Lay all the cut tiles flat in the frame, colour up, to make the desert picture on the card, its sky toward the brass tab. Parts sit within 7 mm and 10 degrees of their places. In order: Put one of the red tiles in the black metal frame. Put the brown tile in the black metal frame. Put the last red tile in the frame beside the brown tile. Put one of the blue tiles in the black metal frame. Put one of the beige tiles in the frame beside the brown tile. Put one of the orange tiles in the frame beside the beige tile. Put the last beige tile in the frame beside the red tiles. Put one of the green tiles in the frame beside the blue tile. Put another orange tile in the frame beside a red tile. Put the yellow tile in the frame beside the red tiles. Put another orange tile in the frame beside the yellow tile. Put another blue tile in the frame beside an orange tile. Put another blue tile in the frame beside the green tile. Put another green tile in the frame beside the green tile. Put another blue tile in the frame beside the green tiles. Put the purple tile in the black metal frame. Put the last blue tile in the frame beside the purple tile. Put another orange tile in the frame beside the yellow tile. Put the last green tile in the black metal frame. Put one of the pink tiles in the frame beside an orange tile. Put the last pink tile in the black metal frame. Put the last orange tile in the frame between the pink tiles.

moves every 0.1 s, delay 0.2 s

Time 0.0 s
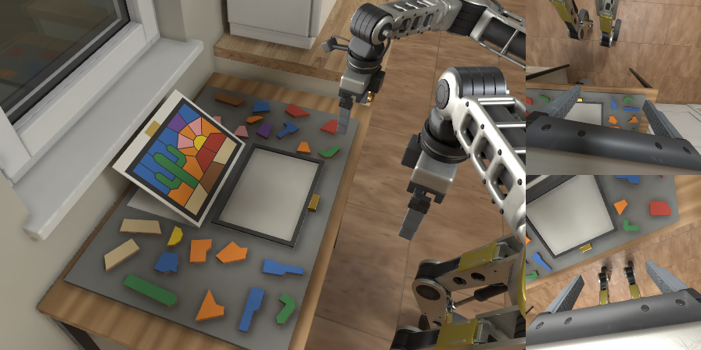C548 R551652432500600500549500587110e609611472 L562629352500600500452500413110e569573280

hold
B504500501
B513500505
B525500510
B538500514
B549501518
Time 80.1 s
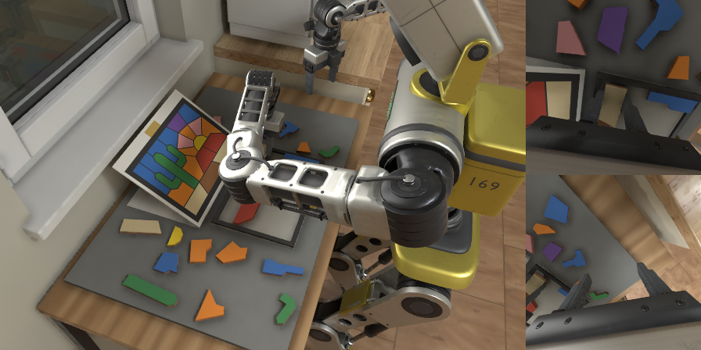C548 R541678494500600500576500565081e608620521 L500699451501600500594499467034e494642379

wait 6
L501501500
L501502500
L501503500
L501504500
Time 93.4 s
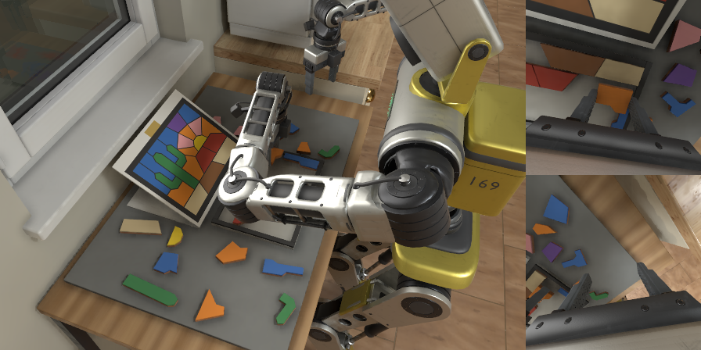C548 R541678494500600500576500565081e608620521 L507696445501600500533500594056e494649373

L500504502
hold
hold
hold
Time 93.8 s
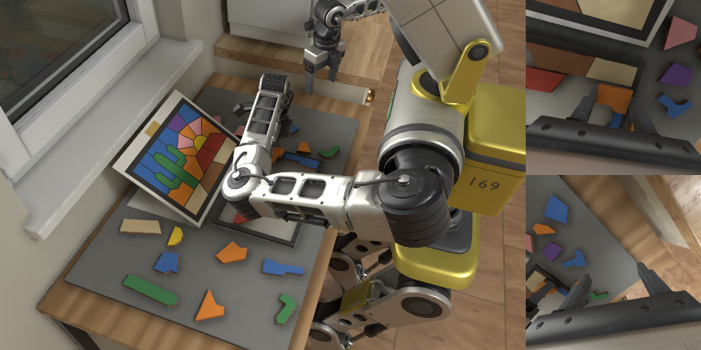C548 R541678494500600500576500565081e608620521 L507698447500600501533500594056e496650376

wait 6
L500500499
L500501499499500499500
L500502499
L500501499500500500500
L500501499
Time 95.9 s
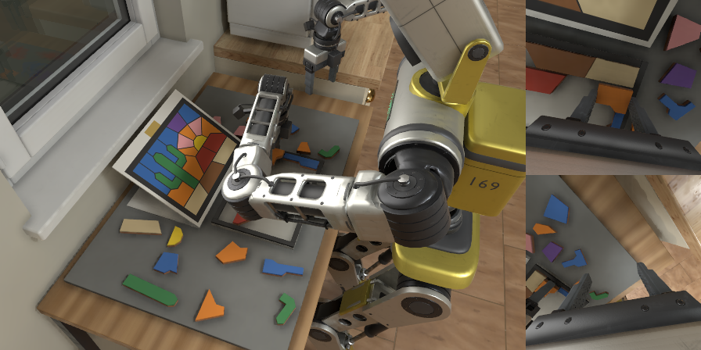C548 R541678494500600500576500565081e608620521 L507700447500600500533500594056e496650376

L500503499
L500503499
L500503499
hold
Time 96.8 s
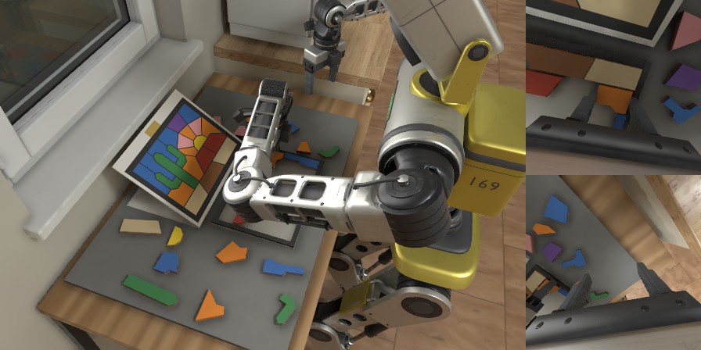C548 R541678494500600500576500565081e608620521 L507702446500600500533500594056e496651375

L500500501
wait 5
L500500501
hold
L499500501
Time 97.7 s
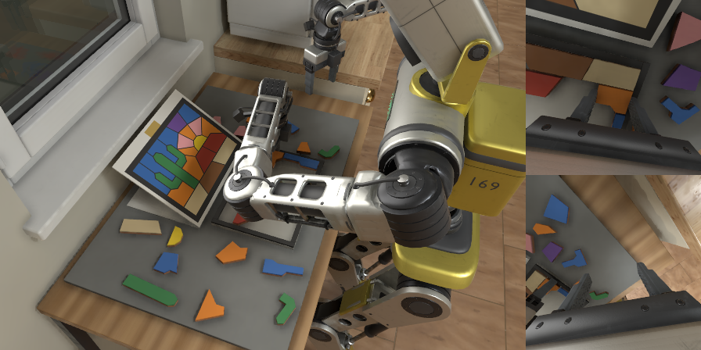C548 R541678494500600500576500565081e608620521 L507702447500600500533500594056e496651376

hold
hold
L500500500500500500506
hold
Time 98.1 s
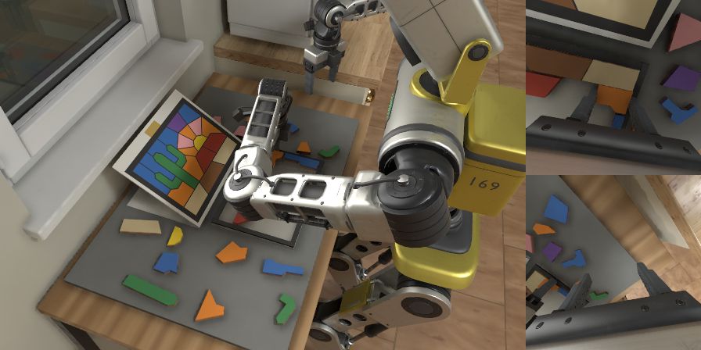C548 R541678494500600500576500565081e608620521 L507702447500600500533500594056e496651376

hold
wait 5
L499494500
L499488498
L497486489500498501500
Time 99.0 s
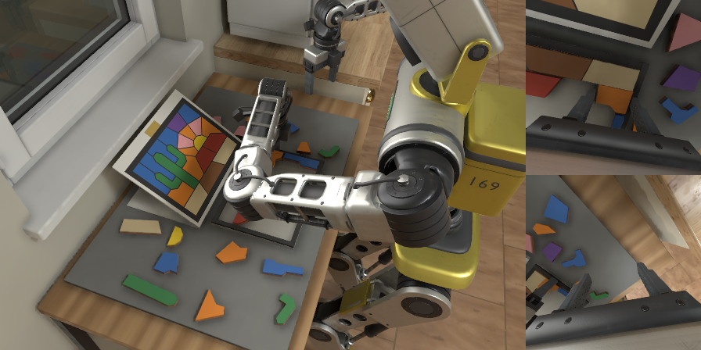C548 R541678494500600500576500565081e608620521 L507702447500600500533500594062e496651376

L495488478500496501500
L492490468500491500500
L490492464500485499504
L488493463500482500500e487498464
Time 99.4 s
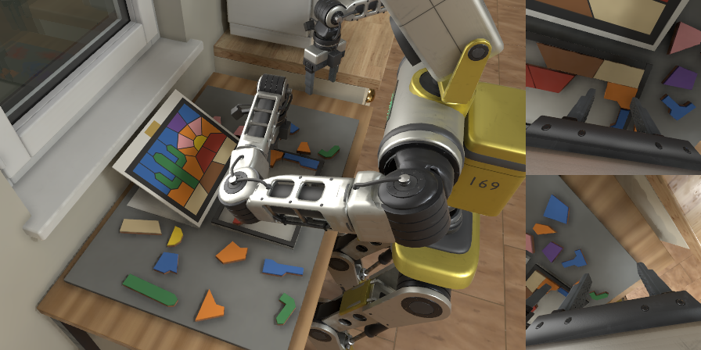C548 R541678494500600500576500565081e608620521 L506697443499600500531500595062e494650372

L487494463499482500504
L486494465499482499500
L486496467500481499503e495498466
L487497468500481500500
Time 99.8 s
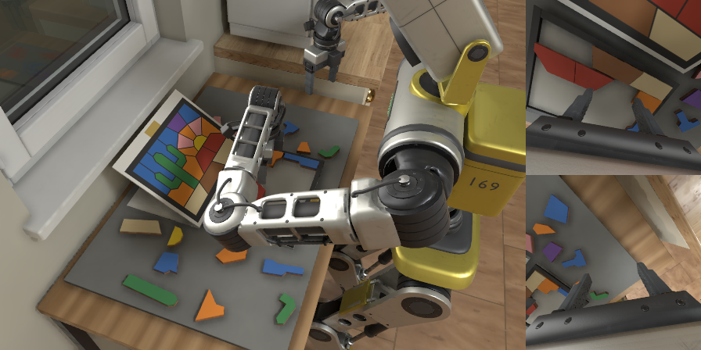C548 R541678494500600500576500565081e608620521 L501693427499600501507499600070e489649356

L487497468499481500504e494488467
L487497469499482500500
L486497471500482500504
L486498472500481499500
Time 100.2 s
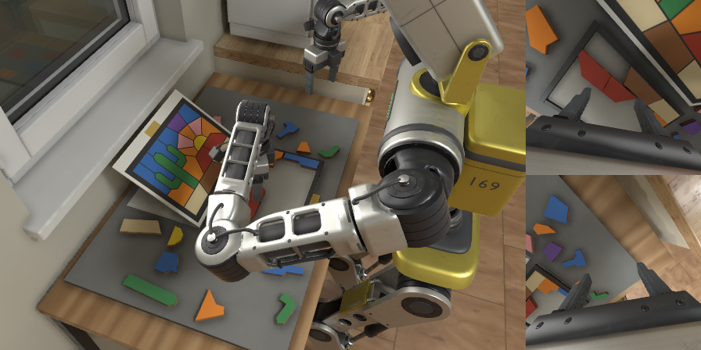C548 R541678494500600500576500565081e608620521 L496692413500600500478500598077e487647342

L484498473500481500503
L483499474499482500500
L482500475499482500504
L481500475500481500500
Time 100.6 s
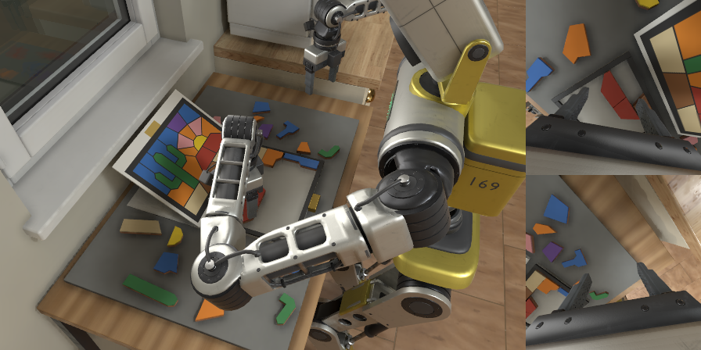C548 R541678494500600500576500565081e608620521 L489691400500600501452499588084e488646328

L480499474500481500504
L479500475500481500500
L478502476500481500503
L476502478500482500500
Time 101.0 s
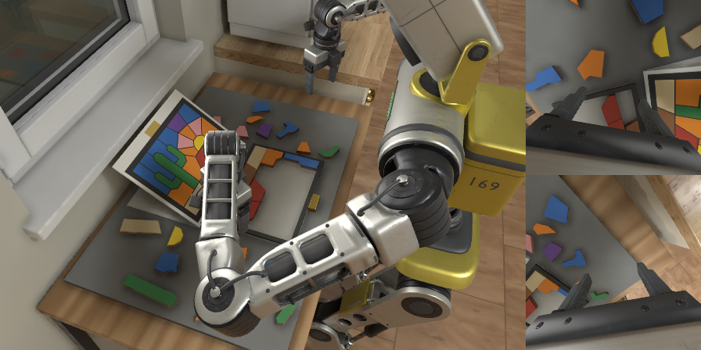C548 R541678494500600500576500565081e608620521 L482691391500600500432499574092e490644318

L473502480500482500504
L470502483500481500500
L468502485500481500504
L465504490500482500500
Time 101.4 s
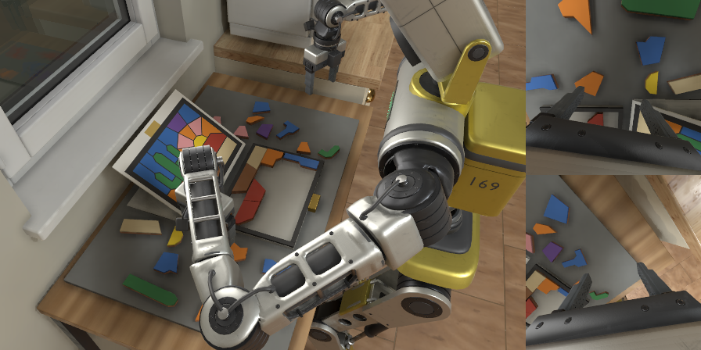C548 R541678494500600500576500565081e608620521 L471691379500600501413500549099e493643311

L463506495500482500503
L464507502499483500500
L466508508499485501504
L469508512500489501500
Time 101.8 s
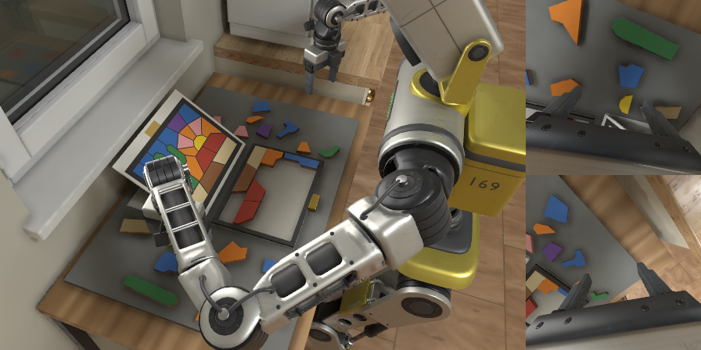C548 R541678494500600500576500565081e608620521 L456693375501600501403500523106e492643312

L470508515500493501500
L470508520
L471509524
L477508522
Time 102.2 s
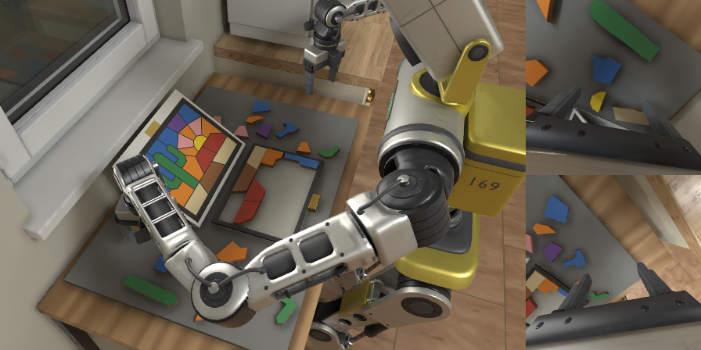C548 R541678494500600500576500565081e608620521 L444696378500600500400500507110e488644323

L485506516
L491504511
L494502506
L496501503
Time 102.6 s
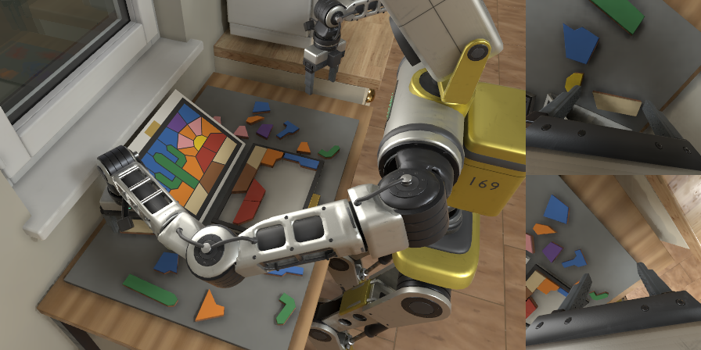C548 R541678494500600500576500565081e608620521 L432700387500600500400500505110e485643338

hold
hold
hold
hold
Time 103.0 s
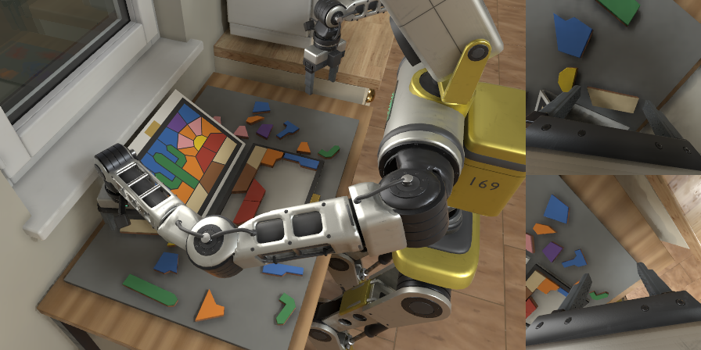C548 R541678494500600500576500565081e608620521 L431700389500600500400500505110e485642341

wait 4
L500502500
L500504501
L501505501
L501505501
L500505500
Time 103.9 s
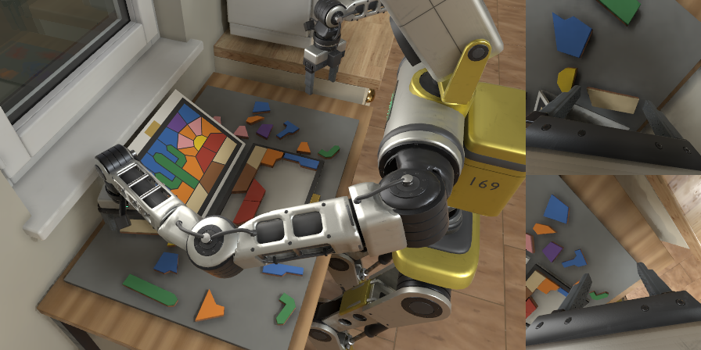C548 R541678494500600500576500565081e608620521 L431701389500600500400500505110e485642341

L499505500
L500504500
L500503499
L500502499
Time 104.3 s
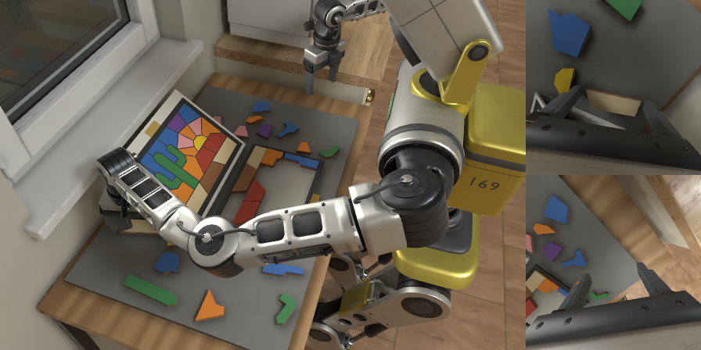C548 R541678494500600500576500565081e608620521 L431703389500600500400500505110e485643342

hold
hold
L500500500500500499496
hold
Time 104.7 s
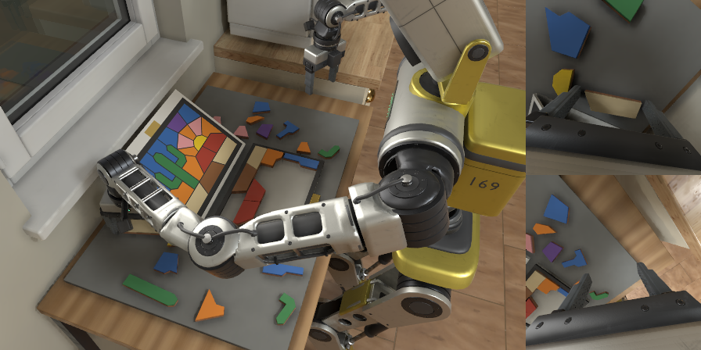C548 R541678494500600500576500565081e608620521 L431704389500600500400500506110e485644342

hold
L500500500500500501496
hold
L500500500500500500496
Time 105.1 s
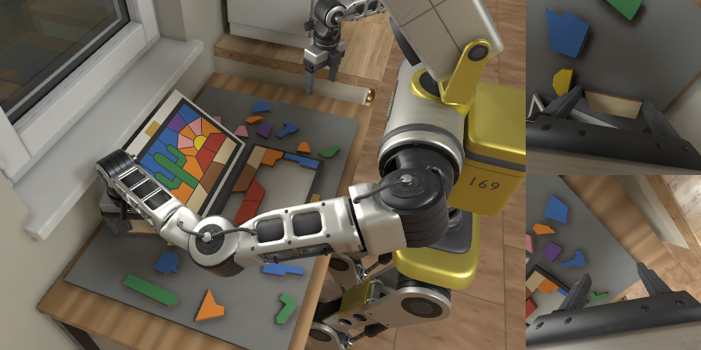C548 R541678494500600500576500565081e608620521 L431704389501600500400501506106e485644342

hold
L500500500500500500496
L500500500
L500500500500500500496
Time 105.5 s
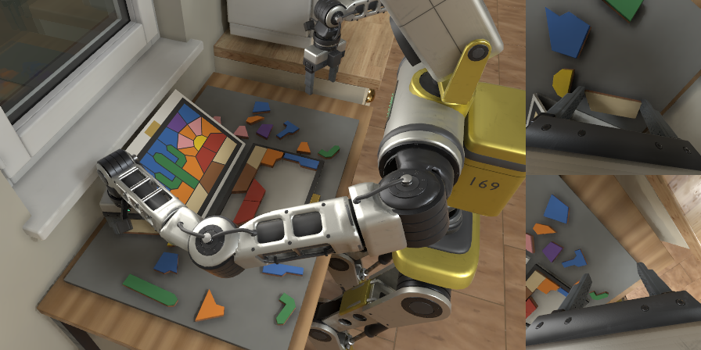C548 R541678494500600500576500565081e608620521 L431704389500600500400500506098e485644342

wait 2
L501494498
L504488495
L512485486
L520486477
L521489477500504499500
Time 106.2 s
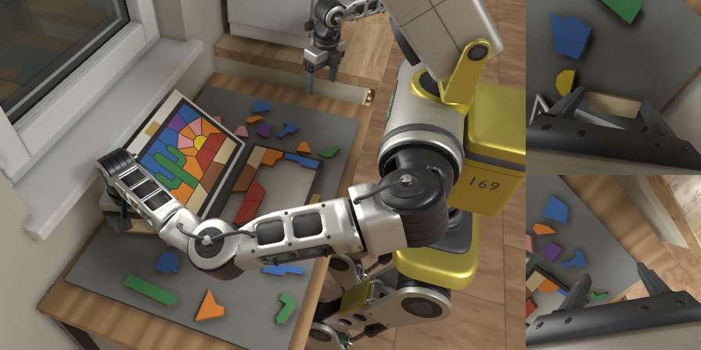C548 R541678494500600500576500565081e608620521 L431702388500600500400500506098e485643340

L518492483500509499500
L514495489500514499500
L511497492500518500500
L510498494500519500500
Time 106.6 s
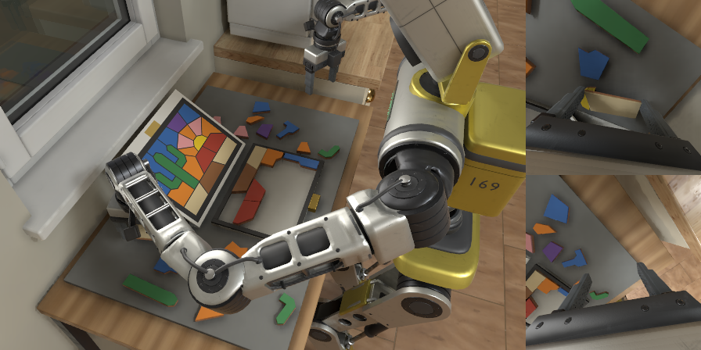C548 R541678494500600500576500565081e608620521 L439697380500600500401500512098e487643325

L510498495500520500500
L509498495500520500500
L509497495500519500500
L509497495500519499500
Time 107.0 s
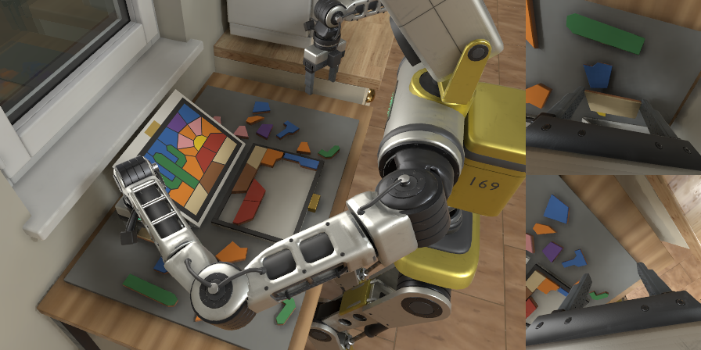C548 R541678494500600500576500565081e608620521 L444696377500600500408500539098e489643320

L510497495500520499500
L509497495500520500500e502494491
L509497496500519500500
L509498497500519500500
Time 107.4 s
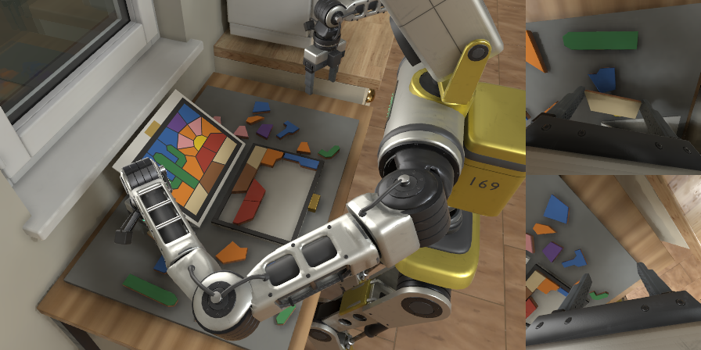C548 R541678494500600500576500565081e608620521 L448695375500600500423500564098e490642316

L509499497500520500500
L508498497500520500500
L508498497500519500500
L509498498500519500500
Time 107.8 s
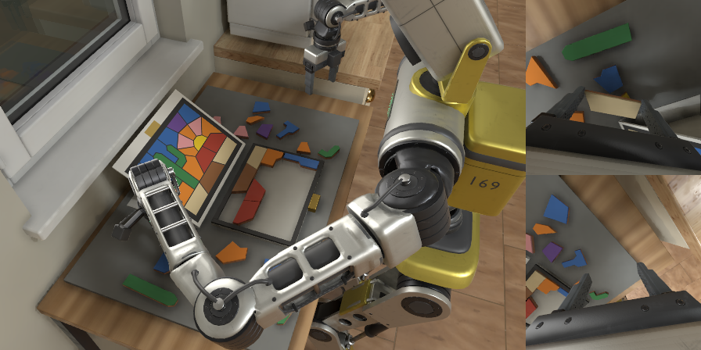C548 R541678494500600500576500565081e608620521 L452694373500600500442500582098e491640312

L509498498500520500500
L509498498500520500500
L509498499500519499500
L509498500500519499500
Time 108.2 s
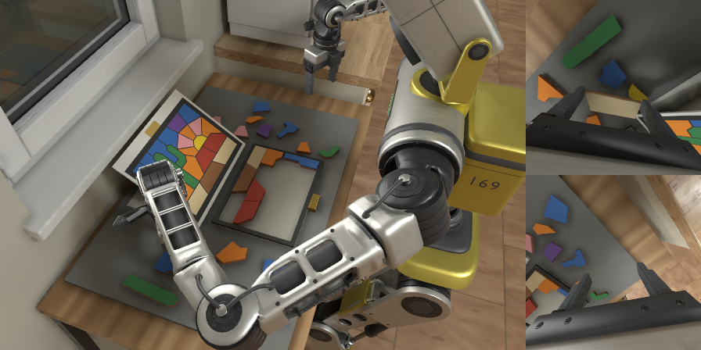C548 R541678494500600500576500565081e608620521 L456693372500600500472500596098e492639310

L509498500500520500500
L509498500500520500500
L509499500500519500500
L509499501500519500500
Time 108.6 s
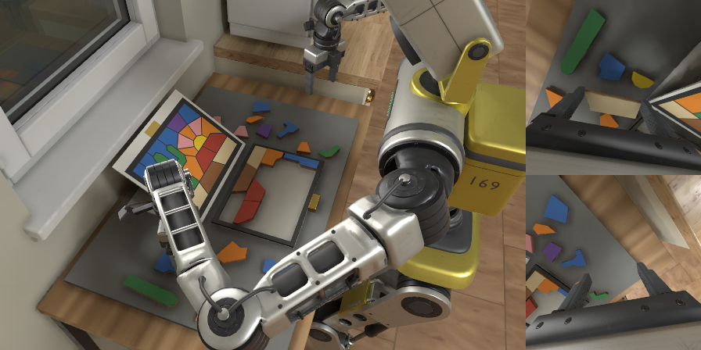C548 R541678494500600500576500565081e608620521 L460692372500600500502500600098e493638308

L509500501500519500500
L508500501500520500500
L508500501500520500500
L508499502500519500500
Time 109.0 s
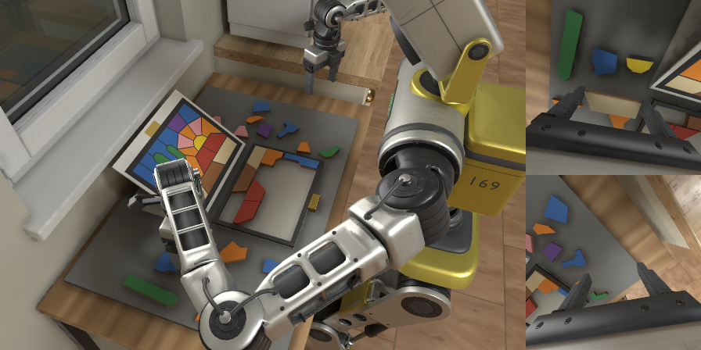C548 R541678494500600500576500565081e608620521 L464692372500600500530500595098e494638307

L508499503500519500500
L508499503500520500500
L508499503500520500500
L508499503500519500500
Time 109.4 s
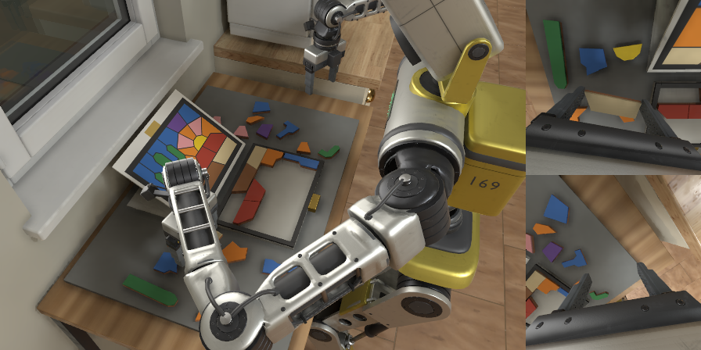C548 R541678494500600500576500565081e608620521 L467692373500600500557500582098e494637306

L508499504500519500500
L508499505500520500500
L507499505500520500500
L507500505500520500500
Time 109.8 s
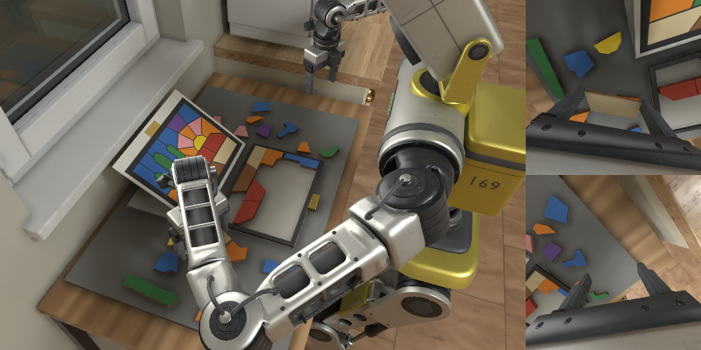C548 R541678494500600500576500565081e608620521 L471692375500600500578500562098e494637306

L507500505500519500500
L507500506500519500500e497496503
L507499506500520500500
L506499506500520500500
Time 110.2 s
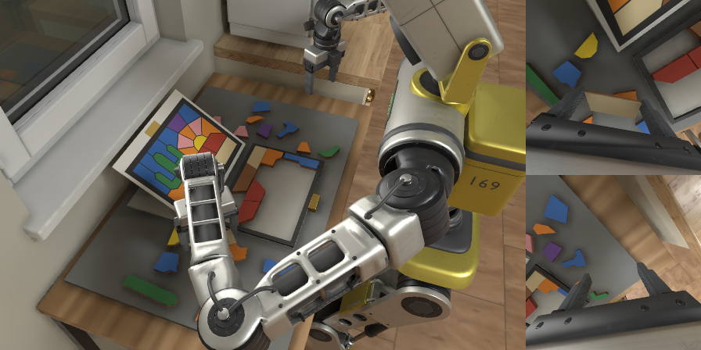C548 R541678494500600500576500565081e608620521 L474692377500600500593500536098e493637307

L506500505500519499500
L506500506500519499500
L506500507500520500500
L506500507500520500500
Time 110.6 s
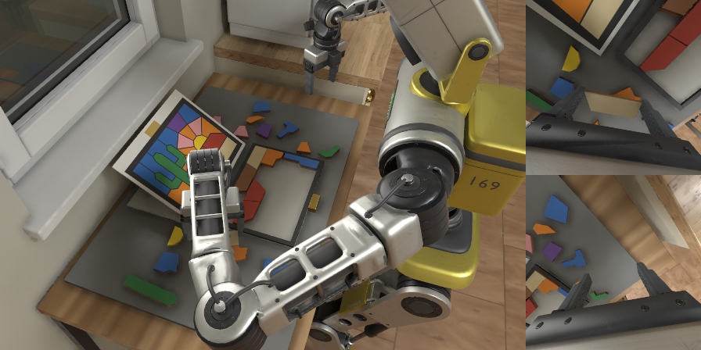C548 R541678494500600500576500565081e608620521 L476691379500600500599500511098e492636309

L506500507500519500500
L506500507500519500500
L505500507500520500500
L505500507500520500500
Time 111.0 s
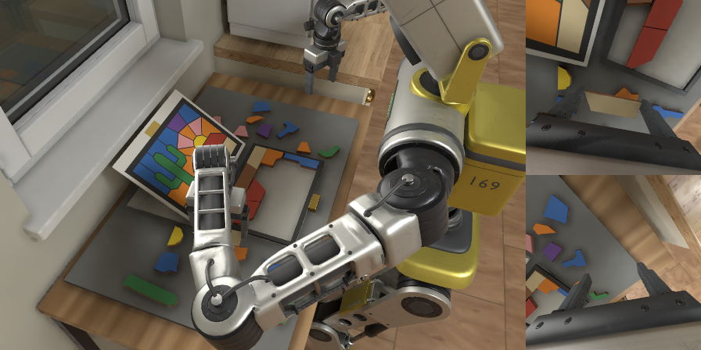C548 R541678494500600500576500565081e608620521 L479692382500600500598500478098e491636311

L504500508500519500500
L504500508500519500500
L504501507500520500500
L504501508500520500500
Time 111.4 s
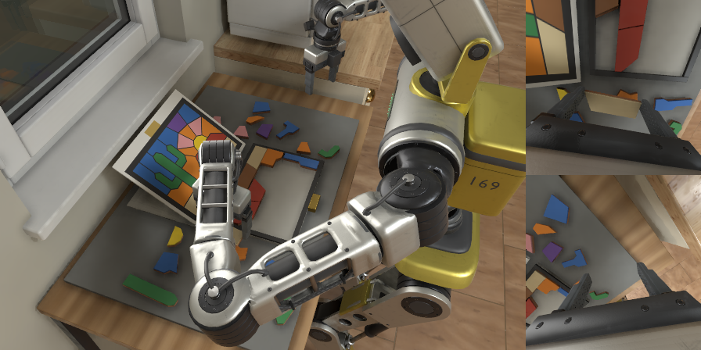C548 R541678494500600500576500565081e608620521 L481692385500600500587500450098e489636314

L504501508500519500500
L504500509500519500500
L504500509500520500500
L503501508500520500500
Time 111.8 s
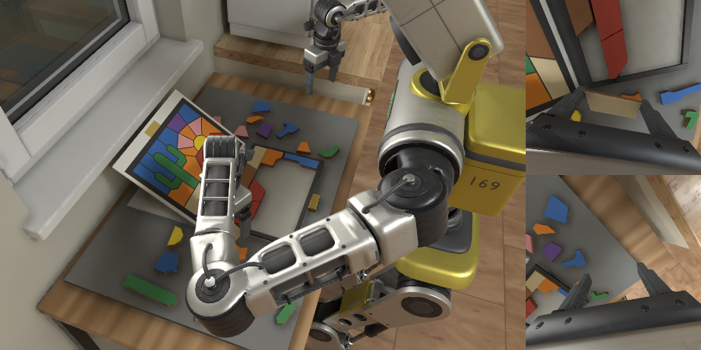C548 R541678494500600500576500565081e608620521 L483692389500600500569500427098e488636317

L503501509500519500500
L503500510500519500500
L503500510500520500500
L503502510500520500500
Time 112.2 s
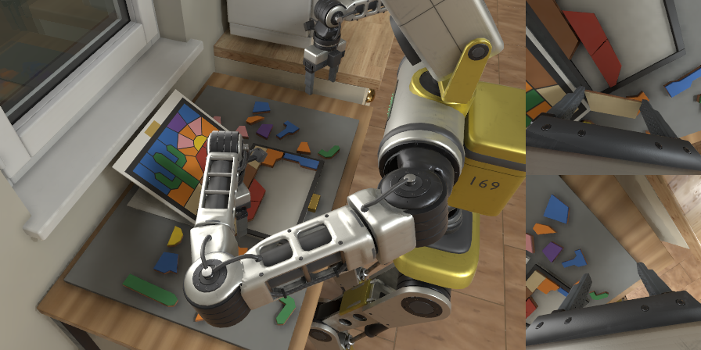C548 R541678494500600500576500565081e608620521 L484692393500600500544500410098e487636321

L503503510500519500500
L503502510500519500500
L503502510500520500500
L503502511500520500500
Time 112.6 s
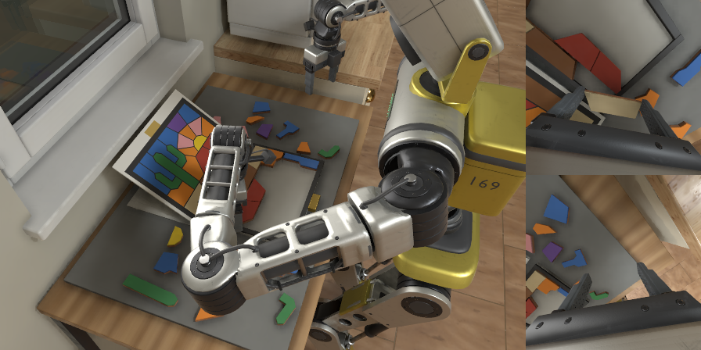C548 R541678494500600500576500565081e608620521 L485693397500600500516500401098e485636325

L502503511500519500500
L502503510500518500500
L501504509501516500500
L500504509501512500500
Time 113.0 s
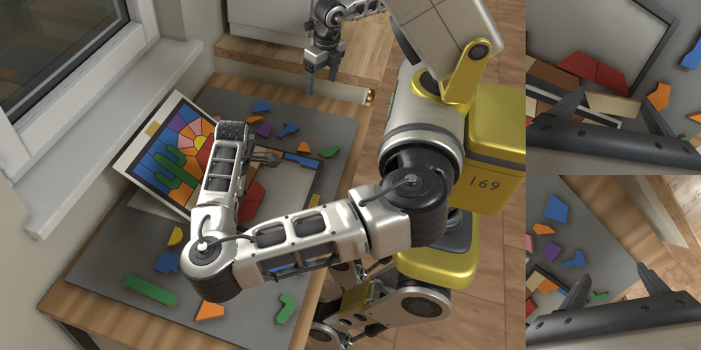C548 R541678494500600500576500565081e608620521 L486694402500600500487500401098e484636330

L501505507500508500500
L501506506
L500506504
L500503502500500500500
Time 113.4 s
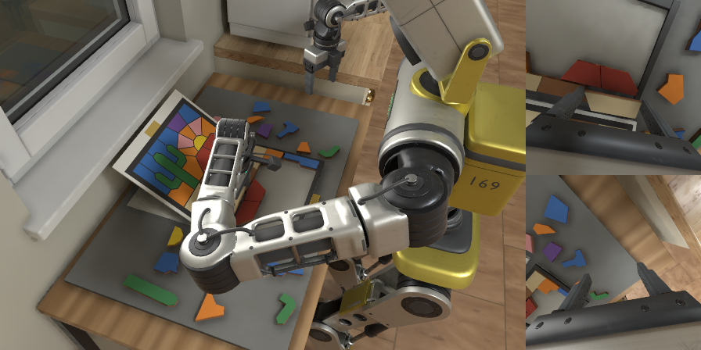C548 R541678494500600500576500565081e608620521 L487696405500600500468500405098e484637333

hold
L500500500
hold
hold
hold
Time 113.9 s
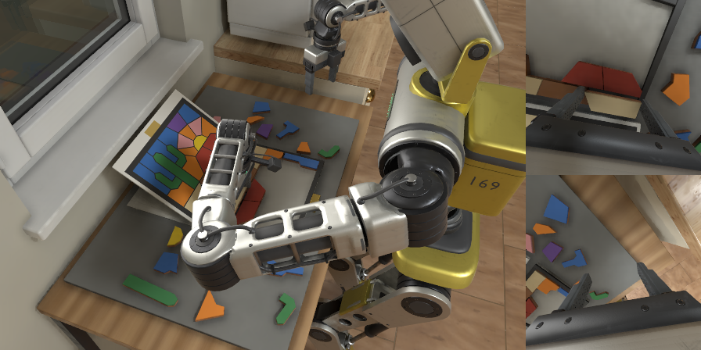C548 R541678494500600500576500565081e608620521 L487698406500600500467500406098e484638335

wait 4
L500501500
hold
L500502500
L500502501
L500502501
L500501500
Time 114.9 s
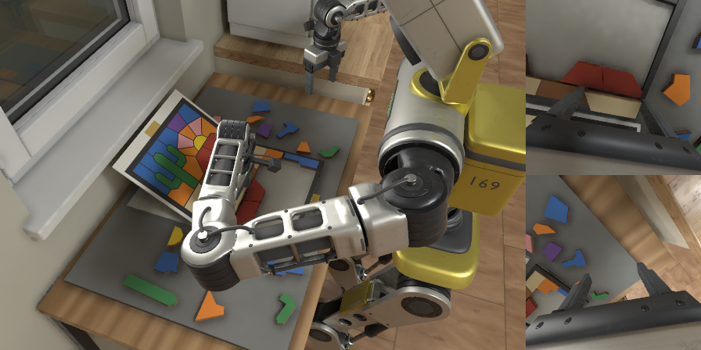C548 R541678494500600500576500565081e608620521 L487698406500600500467500405098e484638334

hold
hold
L500500500
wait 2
L500501500
L499502499500501501500
L500502499
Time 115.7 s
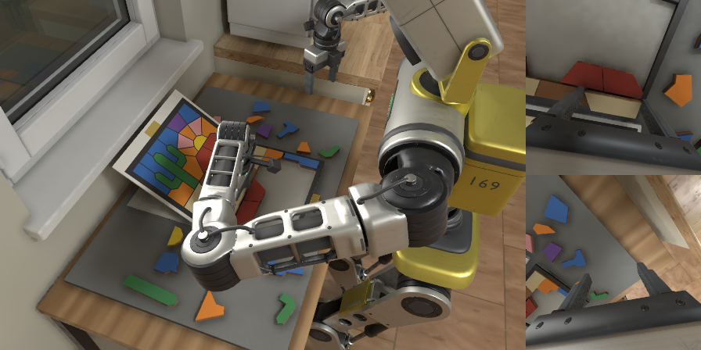C548 R541678494500600500576500565081e608620521 L487699406500600500467500405098e484638335

L500502500
L500502500
L500503500
hold
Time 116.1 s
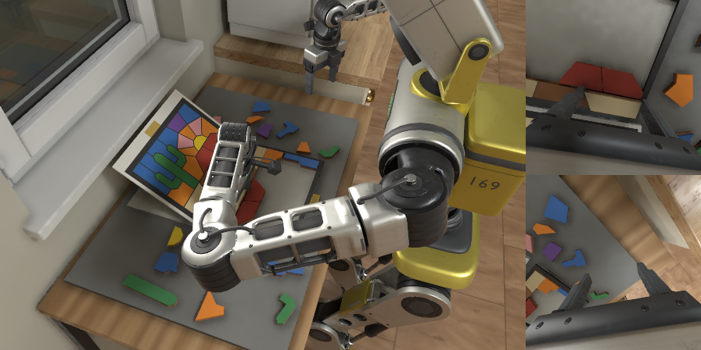C548 R541678494500600500576500565081e608620521 L487700406499600500467500406098e484639335

L500501501
hold
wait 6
L500501500
L501501500
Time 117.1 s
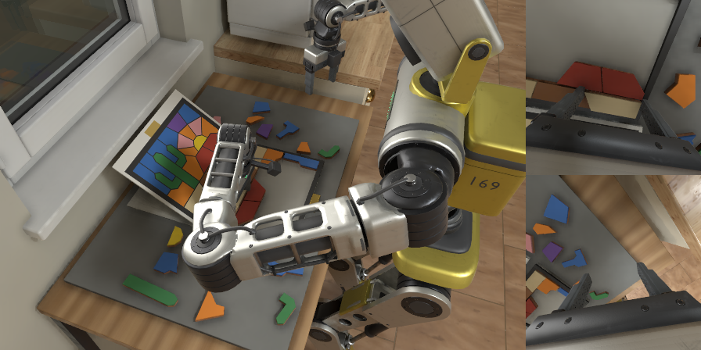C548 R541678494500600500576500565081e608620521 L487701406499600500467500406098e484639335

hold
hold
hold
L500502499499500500514
L500502499499500500509
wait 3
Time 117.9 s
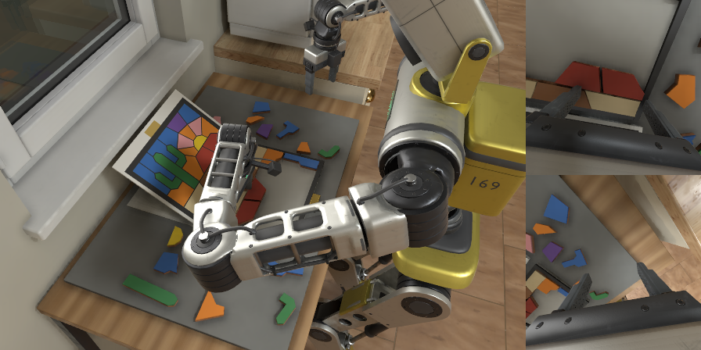C548 R541678494500600500576500565081e608620521 L487701407499600500467500406107e484639335

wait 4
R500498500 L500499499
R500491500e500492500 L500493499e499489501
R500482500e500483500 L500484500e499480501
R500476500e500478500 L500476501e499476500
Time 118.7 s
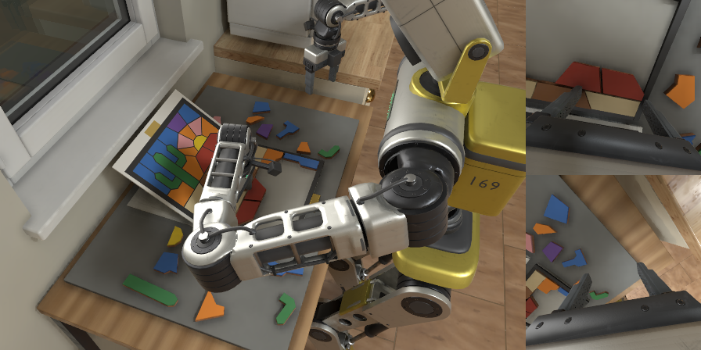C548 R541677494500600500576500565081e608620521 L487700406500600500467500406107e484639335

R500475500e500478500 L500473500e499477499
R500478500e500480500 L499477500e500479499
R500480500e500480500 L499480500e500480499
R500484500e500480500 L500484500e501481500
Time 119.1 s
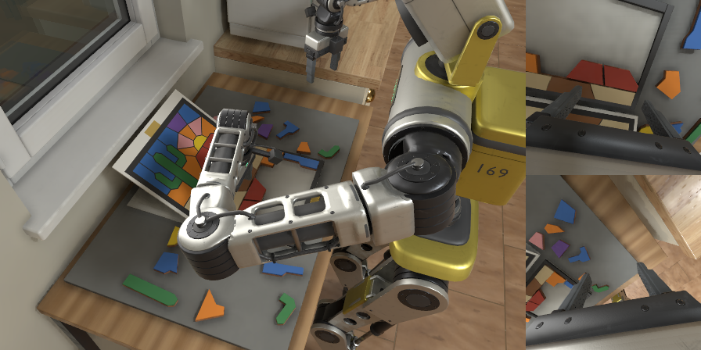C548 R541667494500600500576500565081e608612521 L487690406499600500467499406107e484630335

R500491500 L500491500
hold
hold
hold
